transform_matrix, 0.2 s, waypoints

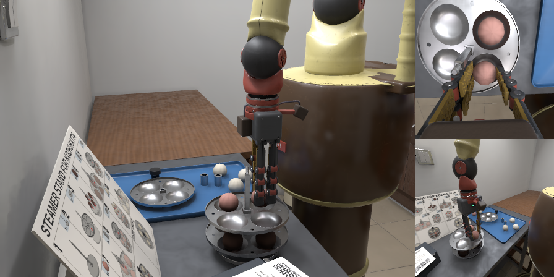R 398 235 118, 0 0 -100, -18 -98 0, 39. Camera 799 912 490, -37 -88 -31, -92 39 -2
matrix: 0.985 -0.175 -0.004 0.398 -0.175 -0.985 -0.004 0.235 -0.003 0.004 -1.000 0.118; gripper: 0.039

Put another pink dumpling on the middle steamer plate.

matrix: 0.984 -0.176 0.000 0.398 -0.176 -0.984 0.000 0.235 0.000 0.001 -1.000 0.114; gripper: 0.034
